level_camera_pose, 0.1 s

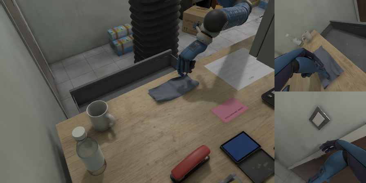R -611 261 1112, 0 100 0, -87 0 -49, 116, tips 15 -27 139, 23 111 142, 6 111 142, -11 112 137. L 172 568 673, 0 100 0, 88 0 48, 13, tips 17 -21 144, 15 -64 142, 6 -34 78, -9 -32 71. Camera 777, -6 71 71, 100 9 0
R347565528500600500413500451116t500500500i500500500m500500500r500500500 L543642418500600500588500548013t500500500i500500500m500500500r500500500

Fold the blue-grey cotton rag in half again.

L542645418502600501588498548012t498503500m500499503
